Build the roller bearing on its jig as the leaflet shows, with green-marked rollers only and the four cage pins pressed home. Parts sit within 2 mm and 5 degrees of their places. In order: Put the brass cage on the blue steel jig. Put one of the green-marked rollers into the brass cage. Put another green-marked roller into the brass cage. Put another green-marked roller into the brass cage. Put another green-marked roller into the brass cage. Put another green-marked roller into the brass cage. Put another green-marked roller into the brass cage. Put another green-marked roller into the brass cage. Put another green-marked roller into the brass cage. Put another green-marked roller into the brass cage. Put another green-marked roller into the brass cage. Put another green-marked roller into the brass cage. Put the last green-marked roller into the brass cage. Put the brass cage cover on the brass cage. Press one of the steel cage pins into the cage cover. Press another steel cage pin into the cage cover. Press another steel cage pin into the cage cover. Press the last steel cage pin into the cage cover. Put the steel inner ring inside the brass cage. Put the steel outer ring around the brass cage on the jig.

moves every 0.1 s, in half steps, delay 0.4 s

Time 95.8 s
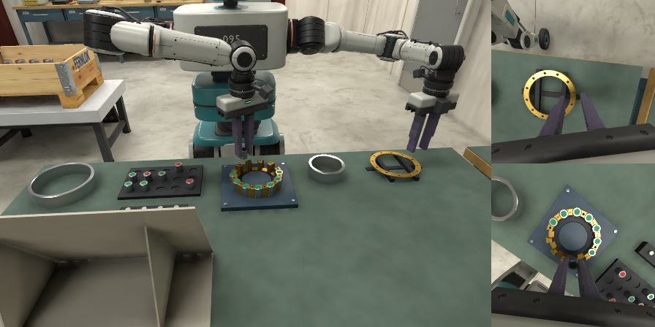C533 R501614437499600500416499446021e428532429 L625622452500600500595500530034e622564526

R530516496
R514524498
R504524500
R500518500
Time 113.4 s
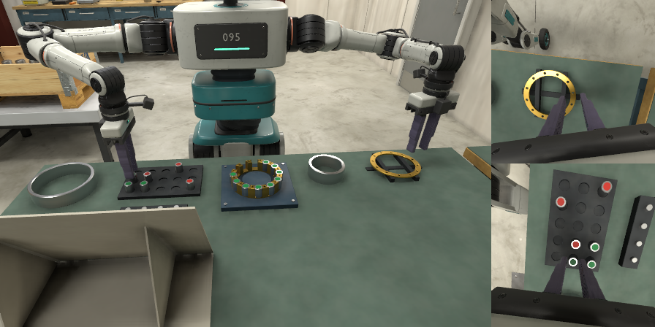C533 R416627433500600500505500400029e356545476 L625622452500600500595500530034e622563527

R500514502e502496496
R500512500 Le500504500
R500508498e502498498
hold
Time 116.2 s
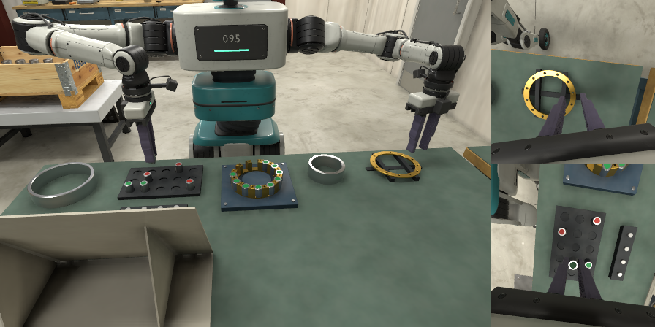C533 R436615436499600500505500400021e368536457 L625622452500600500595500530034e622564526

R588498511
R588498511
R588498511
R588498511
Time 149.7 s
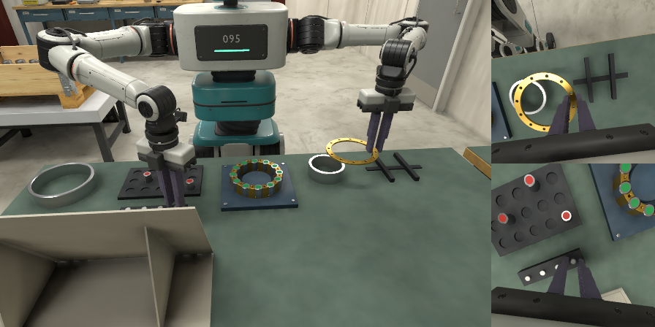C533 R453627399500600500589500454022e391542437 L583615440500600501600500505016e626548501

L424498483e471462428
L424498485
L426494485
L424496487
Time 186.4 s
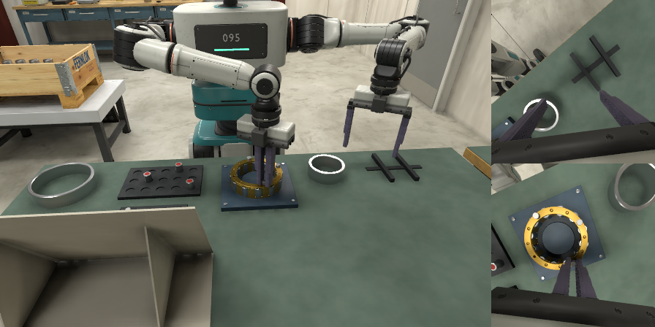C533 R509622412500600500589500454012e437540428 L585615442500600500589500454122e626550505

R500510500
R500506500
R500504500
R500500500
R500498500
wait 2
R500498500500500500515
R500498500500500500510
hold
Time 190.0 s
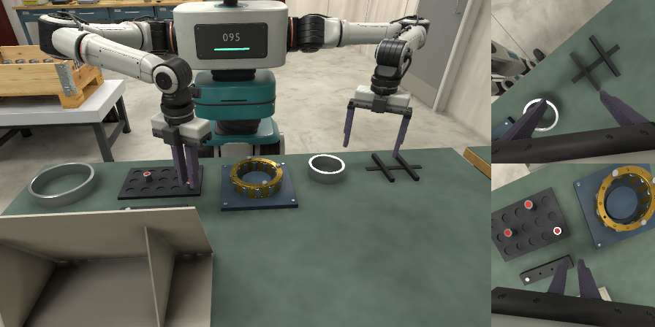C533 R458615403501600500589499454022e392535438 L585615442500600500589500454122e626550505

R416504483
R424506485e466502530
R440510489
R460516492
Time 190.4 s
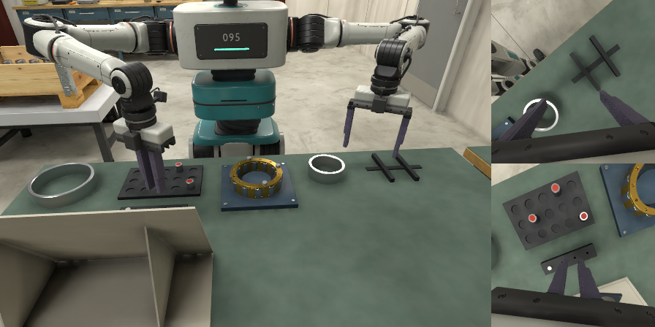C533 R438616400501600500589499454022e379537445 L585616442500600500589500454122e626550505

R478526494
R490532498
R496534500
R500530500
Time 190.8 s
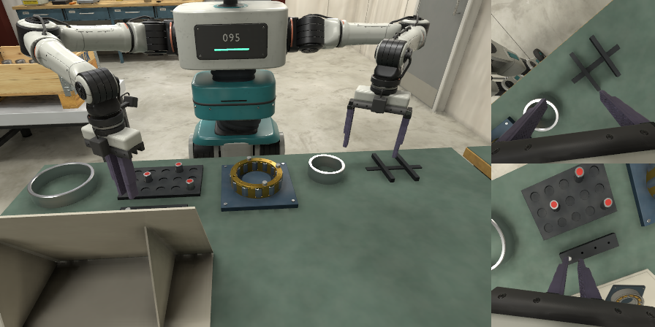C533 R425618397501600500589500454022e373538451 L585615442500600500589500454122e626550505

R502524500
R500516500
hold
hold
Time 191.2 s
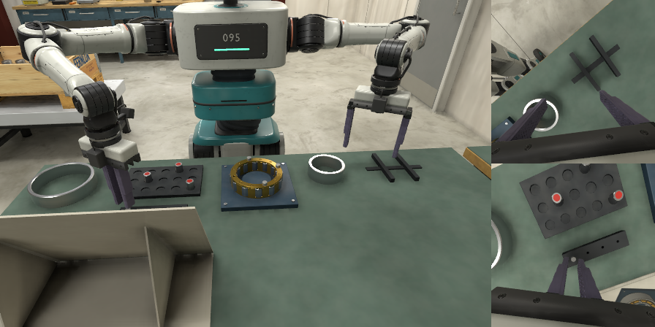C533 R423626397500600500589500454022e373541450 L585615442500600500589500454122e626550505

hold
R502502500
R502506500
R500510500
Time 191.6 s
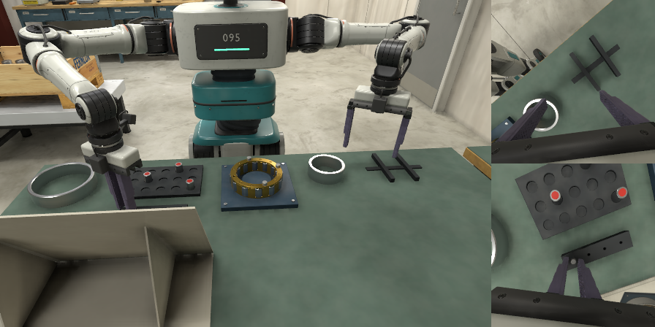C533 R423628397500600500589500454022e373542450 L585615442500600500589500454122e626550505

R500512500
R500510500
R500508500
hold
hold
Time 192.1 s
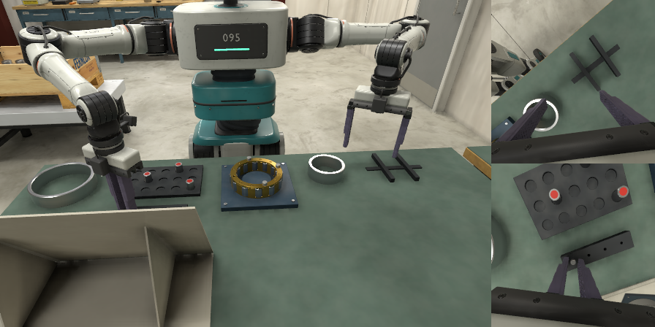C533 R423630397500600500589500454022e373543450 L585615442500600500589500454122e626550505

R500500500500500500478
hold
hold
hold
hold
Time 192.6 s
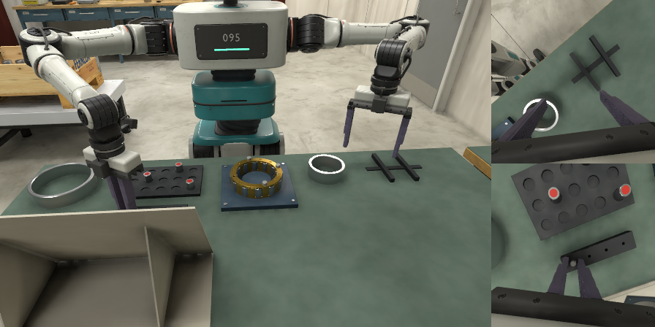C533 R423631397500600500589500454022e373544450 L585616442500600500589500454122e626550505

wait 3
R502490500
R502478500
R500460500
R504446502
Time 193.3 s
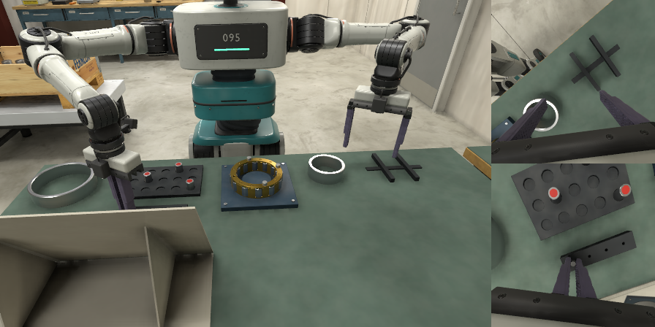C533 R423631397500600500589500454012e373544450 L585616442500600500589500454122e626550505

R524440508e508470498
R546444516
R566464527
R580484535
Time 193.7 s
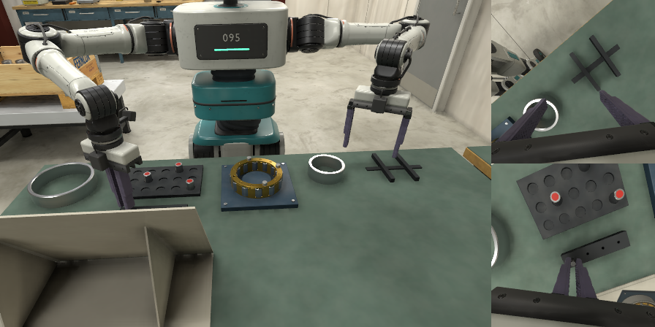C533 R424622397500600500589500454012e373541451 L585615442500600500589500454122e626550505

R586496537
R588496535e546486469
R588496535
R586494533
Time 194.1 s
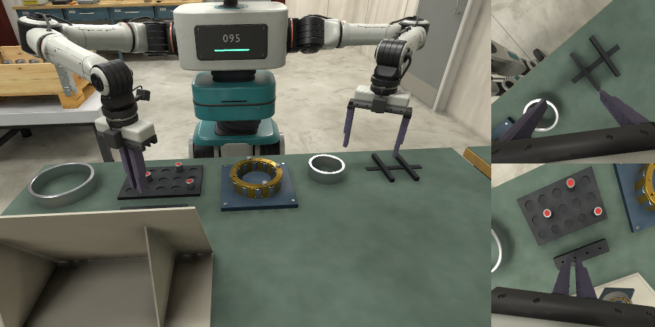C533 R438614403500600500589500454012e378536447 L585615442500600500589500454122e626550505

R586496533
R586496533
R586496533e566488475
R584496533
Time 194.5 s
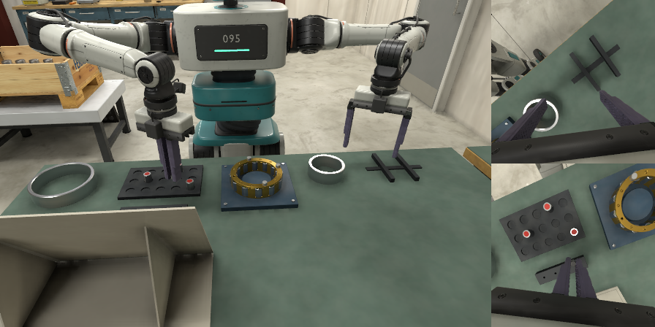C533 R457613410500600500589500454012e389533439 L585616442500600500589500454122e626550505

R578494531
R570496529
R552502523
R534510514
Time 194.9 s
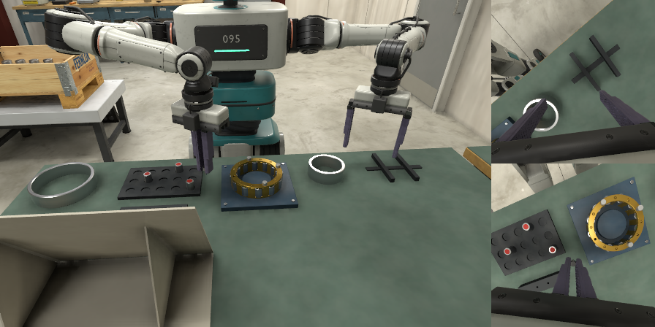C533 R476612417500600500589501454012e404531433 L585616442500600500589500454122e626551505

R518518506
R508524502
R502522500
R500518500
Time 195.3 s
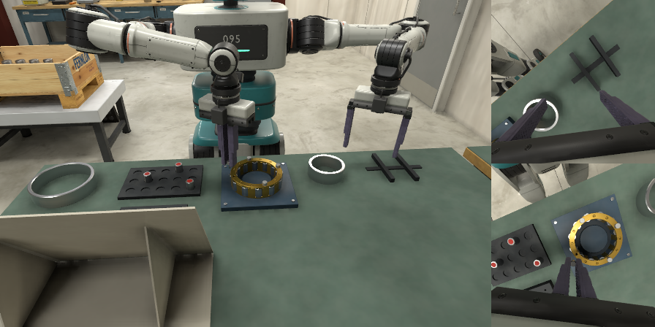C533 R488613422500600500589500454012e415531431 L585615442500600500589500454122e626551505

R500510500
hold
hold
R500502500
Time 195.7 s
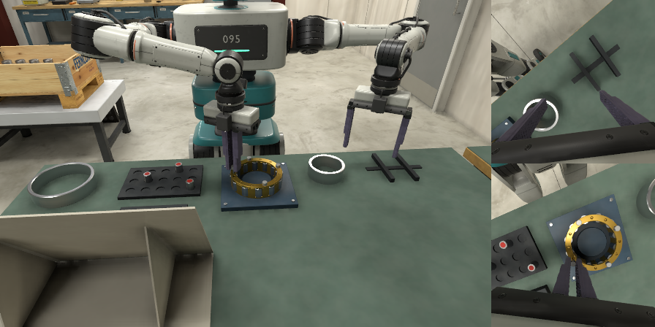C533 R489617423500600500589500454012e416533430 L585615442500600500589500454122e626551505

R500502502
R500504502
R500506500
R500508500
R500508500
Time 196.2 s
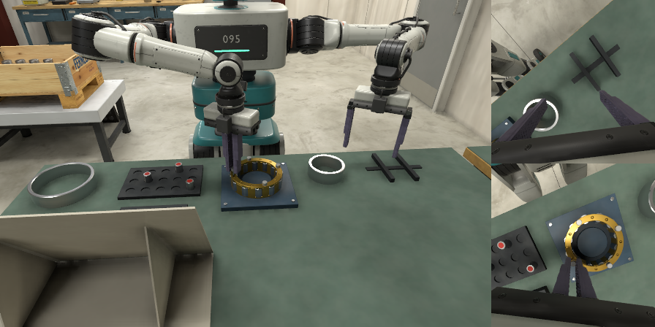C533 R489618423500600500589500454012e416534430 L585616442500600500589500454122e626551505

R500508500
R498510500
R498512500
R498514500
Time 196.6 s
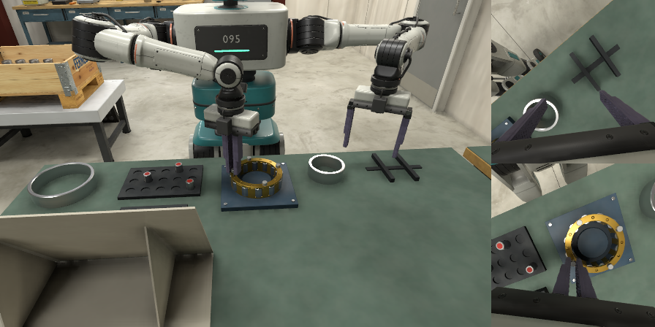C533 R489619423500600500589500454012e416535430 L585616442500600500589500454122e626551505

R498514500
R498512500
R498514500
R498516500
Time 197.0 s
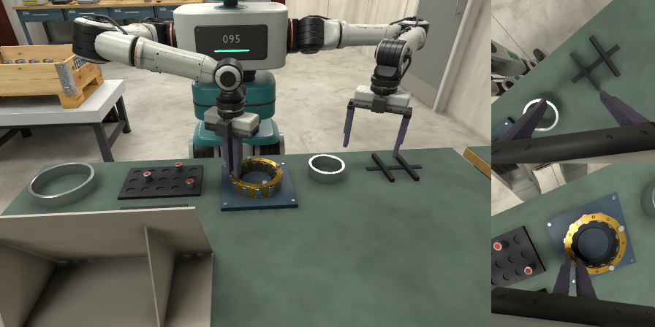C533 R489621423501600500589500454012e416536429 L585615442500600500589500454122e626551505

R498518500
hold
R498512500
hold
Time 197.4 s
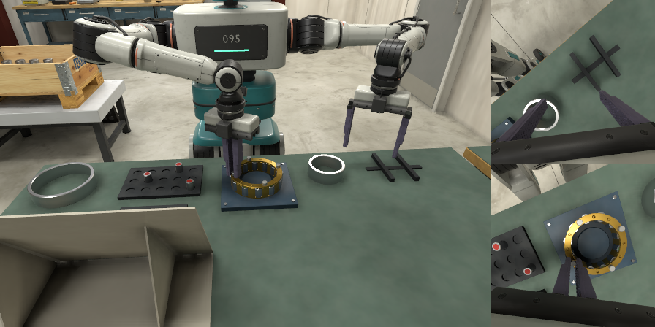C533 R489622423501600500589500454012e416536429 L585615442500600500589500454122e626551505

hold
R498508500
R498506500
R498502500
R498500500
hold
R498498500
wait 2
R498498500500500500514
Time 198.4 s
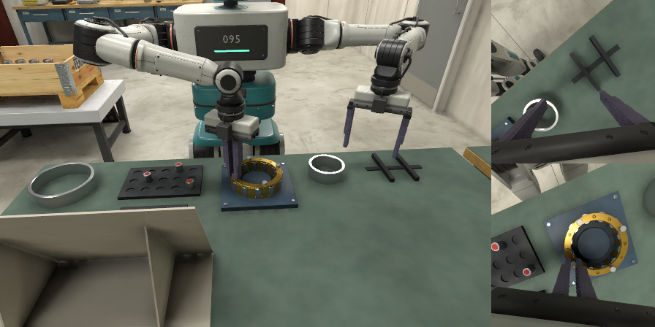C533 R489622423501600500589500454012e416536429 L585615442500600500589500454122e626551505

R498498500500500500510
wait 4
R502500500
hold
hold
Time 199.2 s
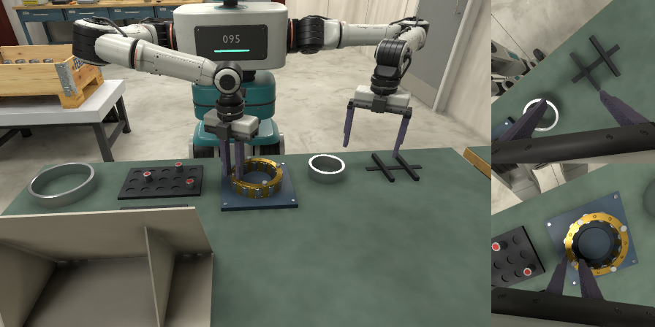C533 R489622423500600500589500454022e416536429 L585615442500600500589500454122e626551505

hold
R500496500
R500488500
R496474500e498478504
R492458500500502500500
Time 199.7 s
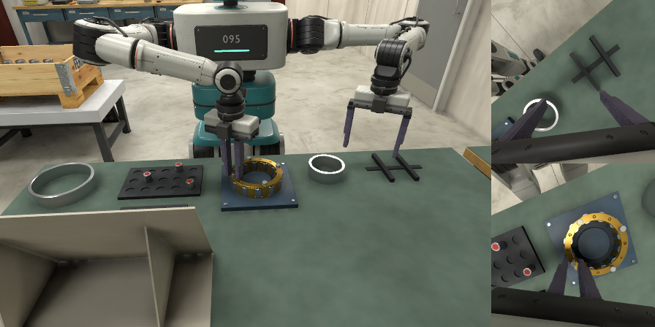C533 R489622423500600500589500454022e416536429 L585615442500600500589500454122e626551505

R486458498500510500500
R480474496500524500500
R476488496500534500500 L496500500
R470494494500538502500 L492500500
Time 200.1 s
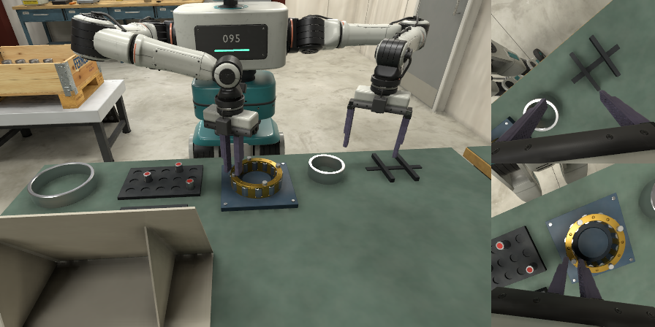C533 R488616423501600500589500454022e415532430 L585615442500600500589500454122e626550505

R468498494502538500504 L480502500
R466498494502536500500 L466504500
R466498494500536500500 L454504500
R468498494500536500500 L444506499
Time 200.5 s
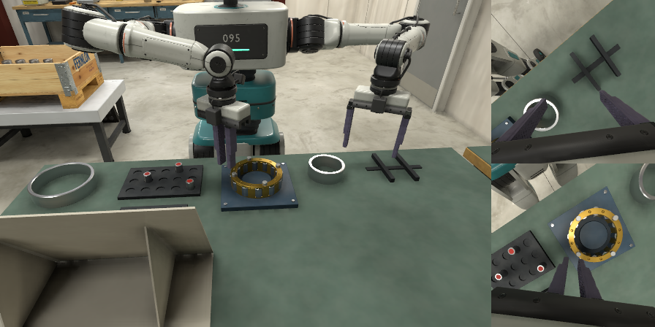C533 R483612422500600500576500435022e410529432 L584616442500600500589500454122e626550504

R468498494500536500497 L438508497e491468446
R466498494500536502500 L436506495
R466498494500536502500 L440506497500500500503
R466498494500536500500 L448510499
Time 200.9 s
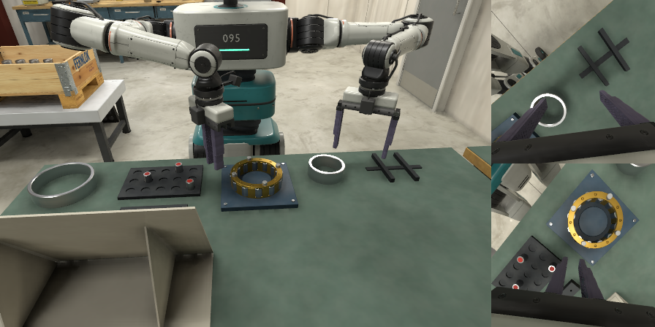C533 R476612420501600500554500416026e403529434 L574617442500600500589500454122e625547497

R468496494500536500500 L460510500e486482462
R468496494500536500500 L472514500
R468496494500536500500e476492518 L482518500500500502495
R468498494500536500500 L486522500
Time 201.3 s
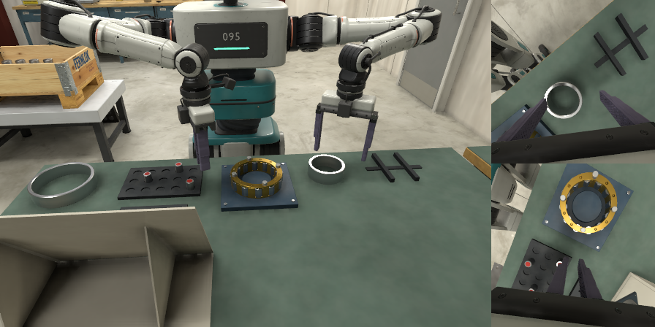C533 R468612419500600500529500404023e397528437 L561618441501600501589499454122e622540484

R468498494500536500504 L488522500
R466498494500536500500 L492516500500500500505e494494488
R466500494502536500500 L496510500
R468498494504536498500
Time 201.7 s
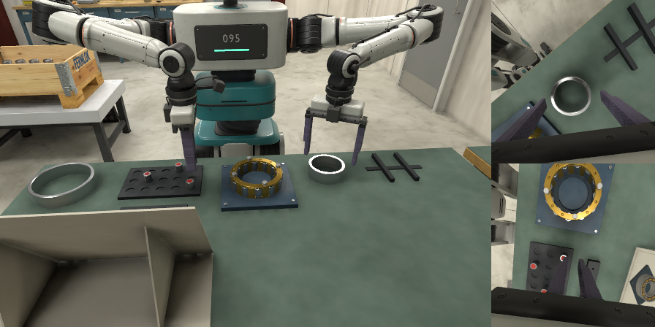C533 R461611418501600500501500400023e391527440 L557622441500600501589500454125e620540479

R470496494504536496497
R468498494504536496500 L500500500
R468498494504536496500
R468498494504536496500e474500522
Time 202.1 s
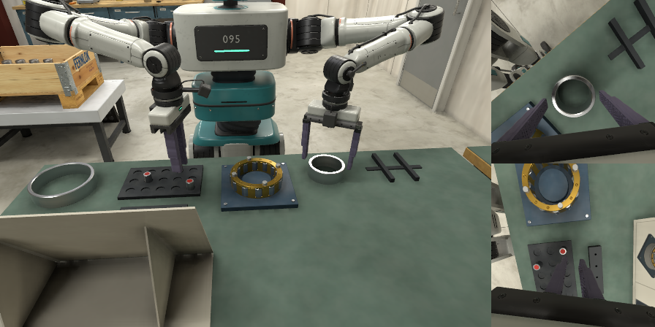C533 R454610416502600501473501404027e385527444 L555625441500600501589500454120e619539477

R468498496504536496500
R468498496504536496500
R468500494506534496500
R468500494506534496504
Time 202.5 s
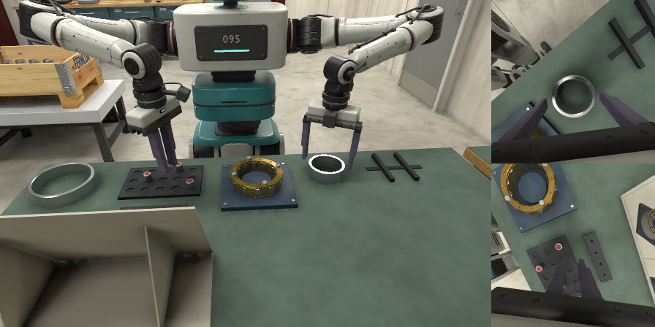C533 R447610415506600503447506415024e379528449 L555625441500600501589500454120e619539477

R468498494504536496500
R468498494504536496500
R468498494504536496500
R468500494504536496505
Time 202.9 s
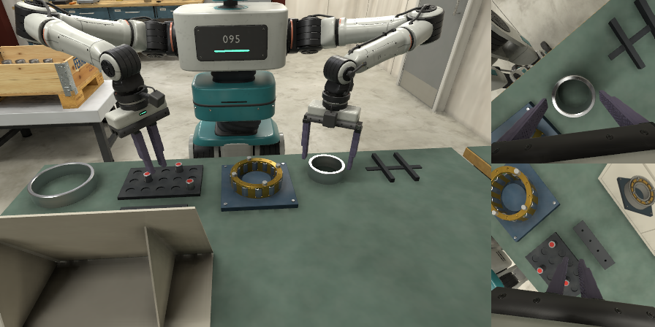C533 R440610414511599505427511433024e373530454 L555625441500600501589500454120e619539477

R470500494504536496500e480502524
R468500492504536496497
R470498492504532496500
R474500496504526496500
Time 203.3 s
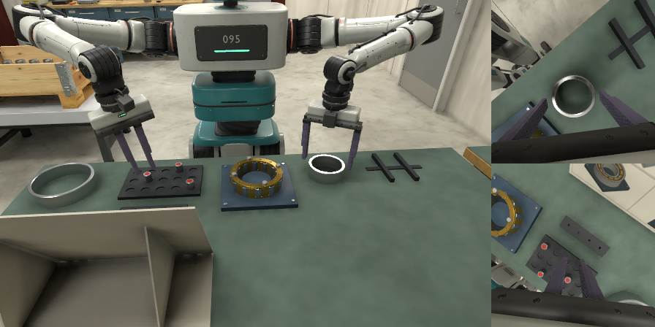C533 R432609412515599504411516457029e367532460 L555625441500600501589500454120e619539477

R482500498502520498500
R488500498502514498500
R494500498
R498500500500502500500
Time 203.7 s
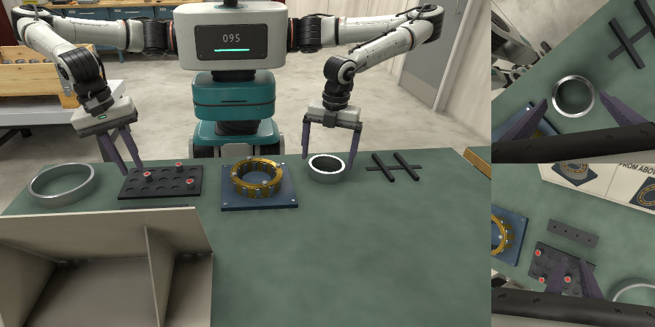C533 R426609411520598503404520480026e363533465 L555625441500600501589500454120e619539477

hold
hold
L502504500
L504508500
